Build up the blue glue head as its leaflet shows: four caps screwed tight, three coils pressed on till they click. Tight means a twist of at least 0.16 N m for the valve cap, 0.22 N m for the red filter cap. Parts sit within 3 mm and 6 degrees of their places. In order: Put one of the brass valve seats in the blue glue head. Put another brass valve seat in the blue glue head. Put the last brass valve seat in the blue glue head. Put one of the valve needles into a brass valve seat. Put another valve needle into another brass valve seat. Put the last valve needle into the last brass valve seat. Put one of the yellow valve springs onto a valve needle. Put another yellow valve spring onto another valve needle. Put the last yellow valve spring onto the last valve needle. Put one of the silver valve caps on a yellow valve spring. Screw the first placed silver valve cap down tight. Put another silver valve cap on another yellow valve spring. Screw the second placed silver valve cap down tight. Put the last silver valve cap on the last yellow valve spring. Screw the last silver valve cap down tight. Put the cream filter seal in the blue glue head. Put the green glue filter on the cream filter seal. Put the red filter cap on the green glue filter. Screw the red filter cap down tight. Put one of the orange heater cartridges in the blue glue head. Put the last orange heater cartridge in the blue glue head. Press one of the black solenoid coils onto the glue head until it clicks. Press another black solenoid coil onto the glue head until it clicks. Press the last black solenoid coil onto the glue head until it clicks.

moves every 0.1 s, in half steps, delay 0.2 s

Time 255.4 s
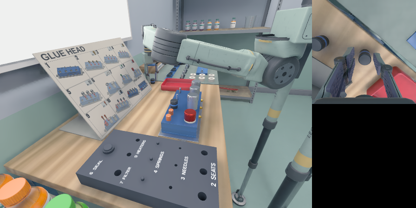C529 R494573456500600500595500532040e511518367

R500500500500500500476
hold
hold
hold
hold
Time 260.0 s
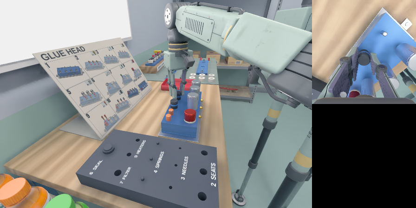C529 R520559374500600500595500532024e556519294

hold
R500502500
R500498500
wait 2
R500498500500500500515
R500498500500500500511
hold
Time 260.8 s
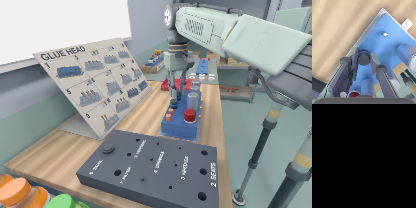C529 R520560374500600500595500532024e556519294

hold
hold
hold
R500486500500500500504e504486502
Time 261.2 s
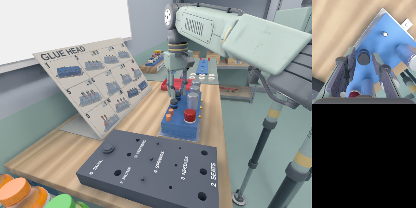C529 R520559374500600500595500532035e556519294

R500462502e503472506
R489456525500482500500
R470472567500450500500
R458492594500428500500
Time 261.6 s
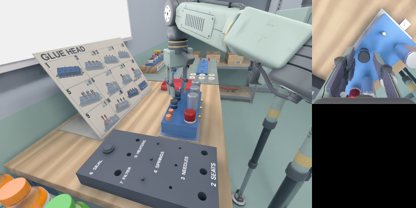C529 R519554375500600500594500534039e555513297

R453500605500416500500e423456583
R455502605500410500500e413490586
R455502603500412502500e413508586
R455502603502412502500e421516587
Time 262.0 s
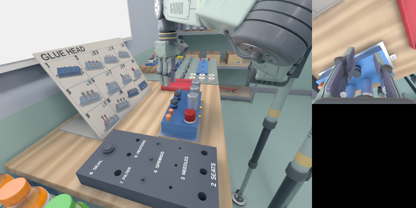C529 R510552395501600500562500578039e539504314

R455504603502410502500e434506593
R455504603500410502500e444504598
R453502603498410504500e453498605
R453500601495412505500e458502610
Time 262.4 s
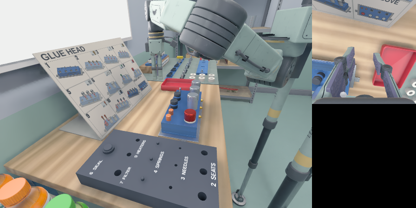C529 R500552418501600499499501600039e523505335

R455498603493412509500e465500621
R457500602493412509500e479494622
R455502599495412511500e493488622
R446510592497422512500e498498617
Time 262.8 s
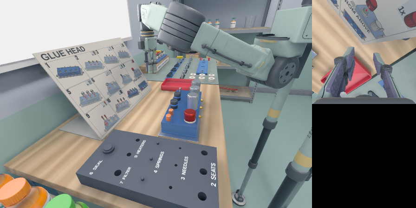C529 R491552440499600494438504578039e516504362

R435520583499440508500e499516609
R433536552501460506500e495528574
R443552503e490530515
R455556474e486528482
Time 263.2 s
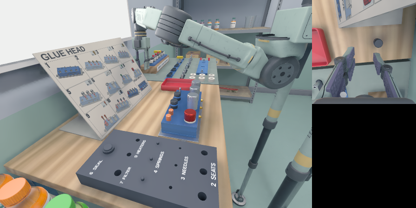C529 R479555459498599490407502536039e516507385

R471548474502500502500e489522476
R485530488
R495514495
hold
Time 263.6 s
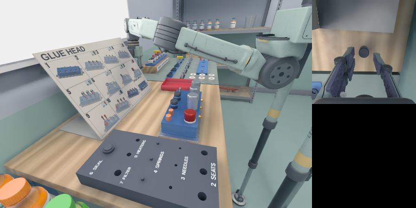C529 R470565456497600491405500532039e514512382

hold
hold
R502514502
R504528502
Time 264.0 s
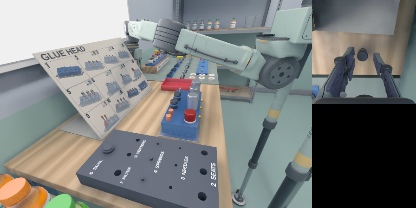C529 R470566456497600491405500532039e513512381

R502530502
R500522502
R502512502
R502506500
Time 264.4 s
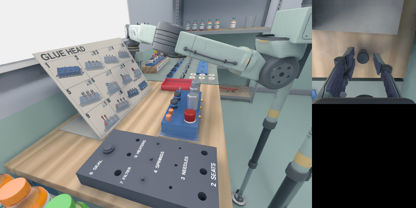C529 R470572456497600491405500532039e512515381

hold
hold
R500500500500500500476
hold
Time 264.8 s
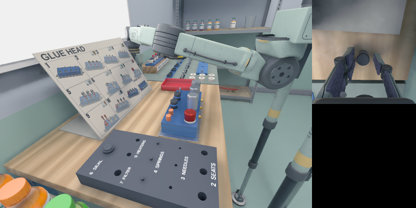C529 R471573456497600491405500532039e512515381

hold
hold
hold
hold
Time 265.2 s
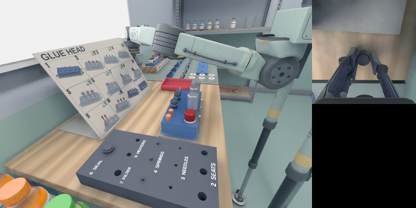C529 R471573456497600491405500532025e512515381

hold
hold
R504476502
R511448505e509472507
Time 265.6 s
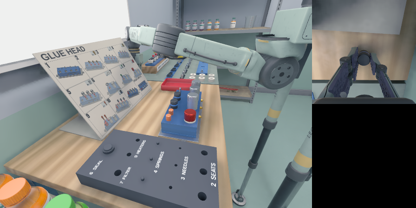C529 R471573456496600491405500532024e512515381

R526424505e516456502
R538412499
R552424470498508498500
R562448441499520496500
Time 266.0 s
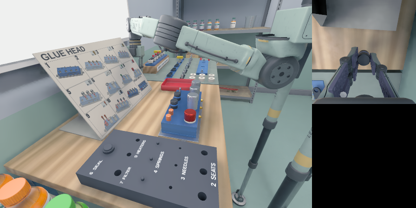C529 R476558457496600491405499532024e515507381

R564470419503528494500e513472395
R566486409507534493500e509500380
R562496407509536491500e505530378
R558500406509536491500e512534383
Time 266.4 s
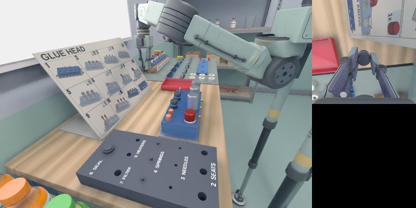C529 R490550441496600494414500550024e518502359

R558500406507538493500e521530392
R558500406502538496500e531522399
R559500411500536498500e542508408
R563498411498538498500e545512413
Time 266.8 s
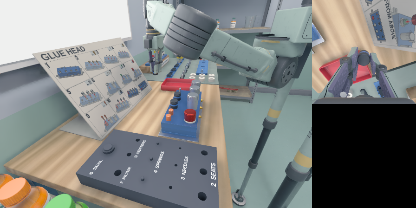C529 R503550421499600500431499572024e522508334

R564498409498538498500e545524417
R563500411499536496500e548528419
R556500418499534496500e562508425
R545500429498530498500e571488434
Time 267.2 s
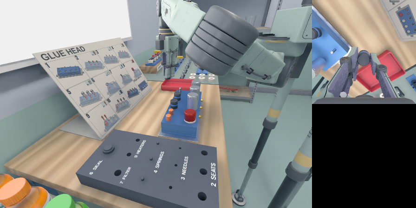C529 R516549401499600500453499588024e533512315

R532506450500518498500e554494452
R522514472500508498500
R510514485
R503508494
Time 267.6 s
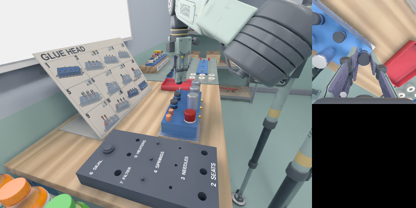C529 R524551390500600500467500594024e544512304

R500502498
hold
hold
R500502500497500506500
R502506500494500515500
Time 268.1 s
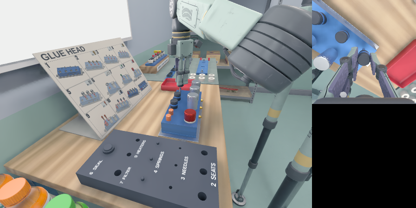C529 R524552389500600500467500595024e545513304

R504510500496500518500
R502510500499500510500
R500510498
R498510500
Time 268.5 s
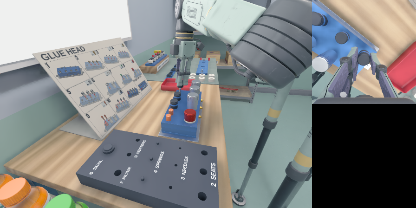C529 R525554389491600497467499595024e546511303

R500510500
R500510500
R500510500
R498510500
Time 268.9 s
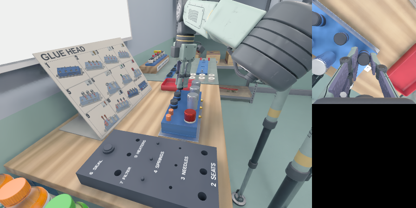C529 R525556389491600497467499595024e546513303

R498508500
R500508500
R500510500
R500512500
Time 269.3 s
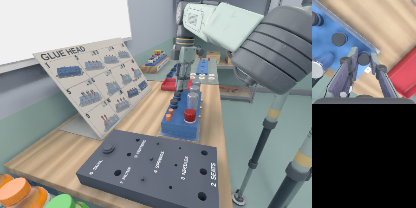C529 R525558389491600497467499595024e545514303

R500510500
R500510500
R500508500
R498508500
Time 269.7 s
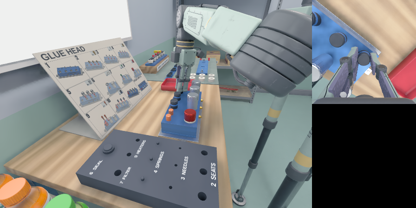C529 R525560389491600497467499595024e545514303

hold
hold
R498504500
R498498500
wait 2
R500500500
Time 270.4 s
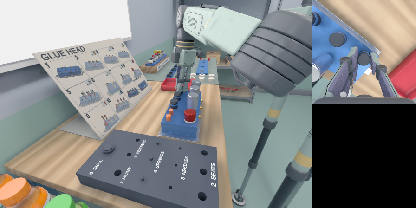C529 R525560389491600497467499595024e545515303

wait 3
R500500500500500500515
R500500500500500500511
hold
hold
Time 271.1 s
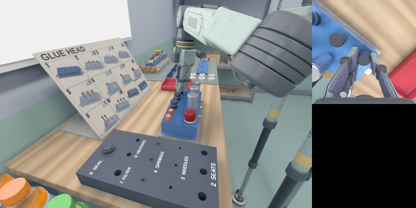C529 R525560389491600497467499595028e545515303

R500492500500500496500
R500468500504500486500
R508446497506500483540
R525432491503500488540
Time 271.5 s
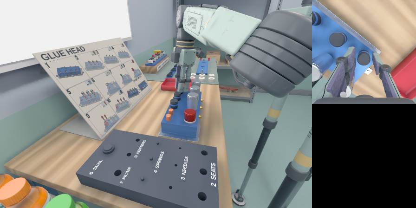C529 R525558389493600498467500595035e545514303

R546430484500500496540
R569438476500500500540
R580454474498500500540
R575466477498500500540
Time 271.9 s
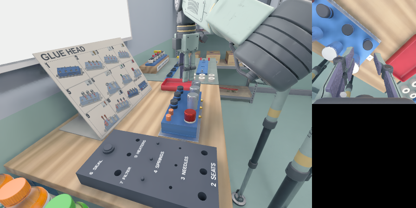C529 R532544386500600501467499595050e550510301

R561476481500500498538e536488484
R546484484
R532490488
R517496494498500498500
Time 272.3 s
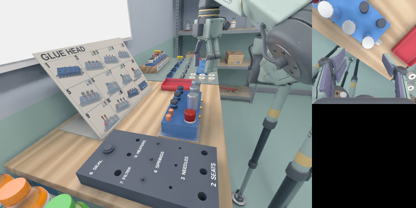C529 R547536382499600501467499595085e558508297

hold
hold
R500500500
hold
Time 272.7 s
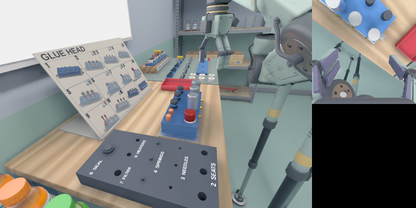C529 R550536380500600500467500595101e559507297

hold
hold
hold
hold
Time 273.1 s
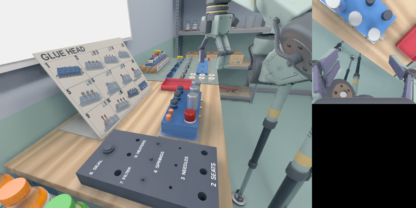C529 R550536380500600500467500595101e559507297

hold
hold
hold
hold
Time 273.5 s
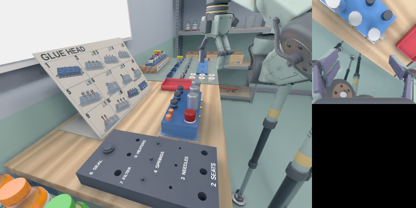C529 R550536380500600500467500595101e559507297

done
